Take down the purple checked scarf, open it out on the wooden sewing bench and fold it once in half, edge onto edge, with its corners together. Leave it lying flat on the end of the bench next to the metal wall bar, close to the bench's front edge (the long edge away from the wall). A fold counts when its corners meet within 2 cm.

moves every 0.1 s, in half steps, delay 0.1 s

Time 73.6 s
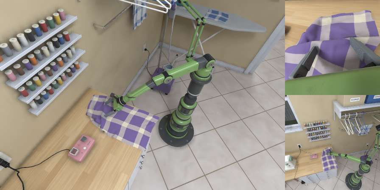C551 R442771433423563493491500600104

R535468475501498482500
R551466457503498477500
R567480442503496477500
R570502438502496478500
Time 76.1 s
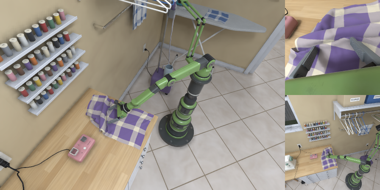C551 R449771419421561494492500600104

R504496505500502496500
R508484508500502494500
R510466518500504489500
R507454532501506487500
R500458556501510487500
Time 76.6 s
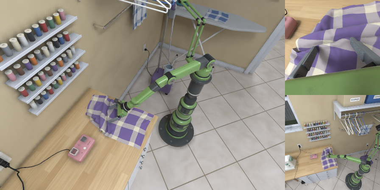C551 R451767422425565495494500600104

R492472579500514489500
R485482599500518494500
R483486605500518494500
R482490603500516496500
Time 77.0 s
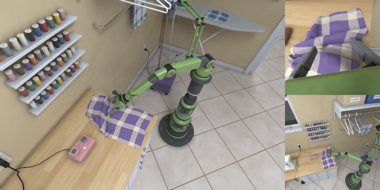C551 R449761438429570503504500600104

R481492595500516496500
R486494571500512496500
R490494548501508497500
R497498523
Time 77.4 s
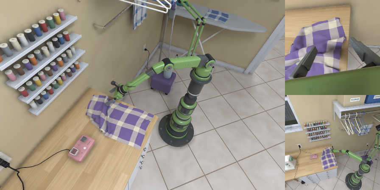C551 R446759455432573509513500599104

R499500507500502500500
R500500500
hold
hold
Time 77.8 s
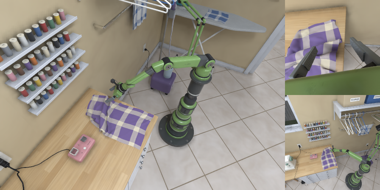C551 R445759457432573510515500599104

R498506501500500500460
R498516501500500500460
R496530502499500498460
R494538500
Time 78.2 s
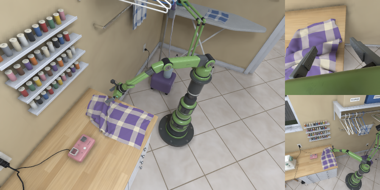C551 R445762457432573510515500599094

R494544500500500496460
R496546500501500497460
R496542500499500498460
R498534501500500500471
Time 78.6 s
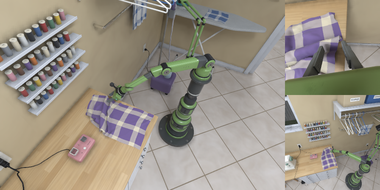C551 R444771457434574510515500599038

R500524500500500500500
R500516500
R499508498
hold
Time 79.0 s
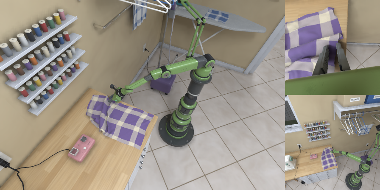C551 R443774457434574510515500599023

hold
R503508501500500500477
R501508502
hold
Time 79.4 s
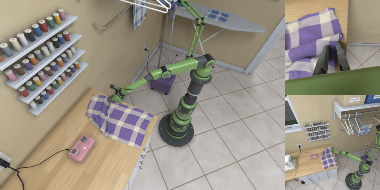C551 R443774457433574510515500599017

R501508502
hold
hold
R503504501
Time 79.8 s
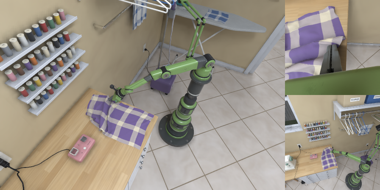C551 R443775457433574510515500599001

hold
hold
hold
R504492498
R507480497
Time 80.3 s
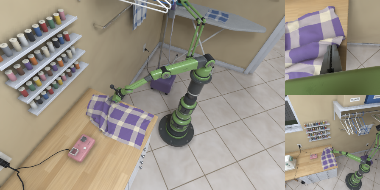C551 R444775457434574510515500599001

R515454489
R525438483
R539428475499500498500
R554432469500500496500
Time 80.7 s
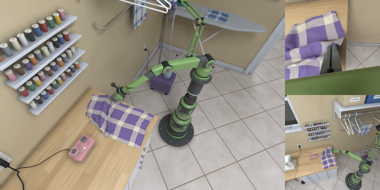C551 R448763454434574510515500599001

R570444460499500492500
R581464455499500487500
R587488453498500484500
R587510455499500481500
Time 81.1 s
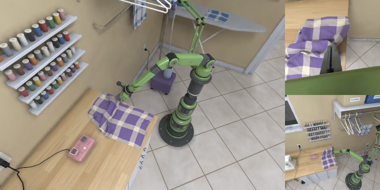C551 R464755445439579509514500599001

R583530459498500486500
R576542464499500492500
R564550471
R551554477
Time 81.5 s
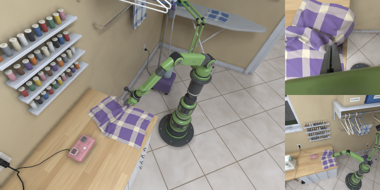C551 R479762438444583508515500599001

R539554484
R527546487
R517534493
R511522495
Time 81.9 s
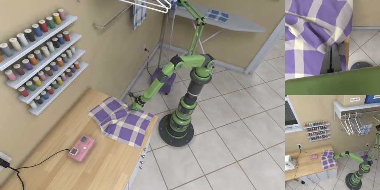C551 R485772435444583508515500599001

R506512498
hold
hold
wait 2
R501496502500500500540
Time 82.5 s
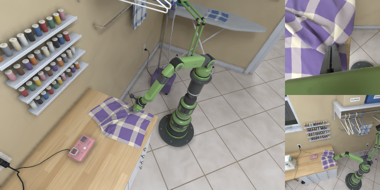C551 R486773435444583508515500599001

R503494501500500500540
R504494500500500500540
R506494498500500500537
hold
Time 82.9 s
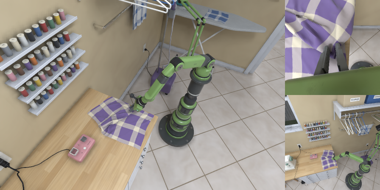C551 R486772435444583508515500599033

hold
hold
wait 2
R499486503
R495474504
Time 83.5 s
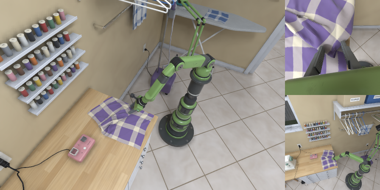C551 R487772435444583508515500599050

R483460511
R467456520500498500500
R441462529500494500500
R420478537501490502500
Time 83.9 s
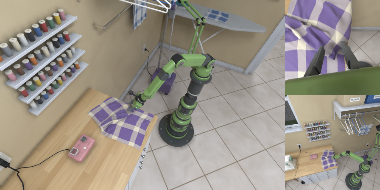C551 R482764437444583507514500599050

R406492544502488504500
R399500544502488504500
R399506544502488504500
R408514540499490503500
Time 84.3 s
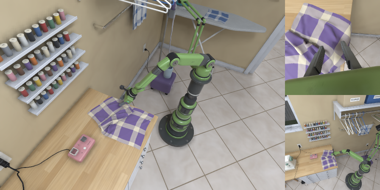C551 R463762446443582504506500600050

R427528533499492503500
R445542525501494502500
R469546513
R485542506
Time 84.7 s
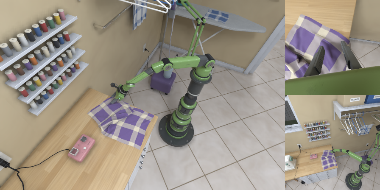C551 R449769452442581501501500600050

R494530500
R498520501
hold
hold
